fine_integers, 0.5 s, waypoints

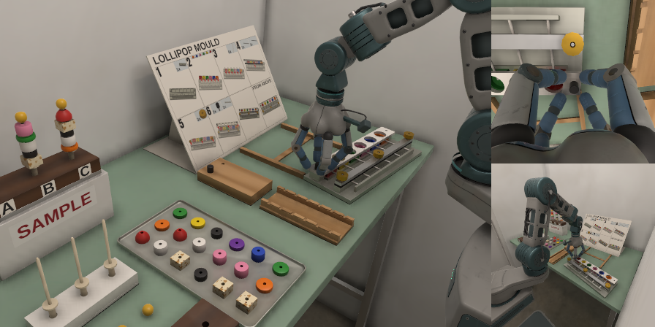R 532 -59 905, 0 0 -100, 79 61 0, 36, tips 0 -27 157, 26 0 157, 0 28 157, -30 0 157. Base. Camera 143 758 1434, 51 -68 -52, -79 -62 4
53238,-5888,90544,-13846,-28183,-3,3613,0,-2691,15711,2645,0,15695,0,2821,15719,-2956,0,15705,0,0,0

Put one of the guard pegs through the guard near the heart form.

53239,-5893,90767,-13847,-28182,-8,1382,0,-2156,15516,1846,0,15380,0,1883,15400,-1869,0,15398,0,-2,-2
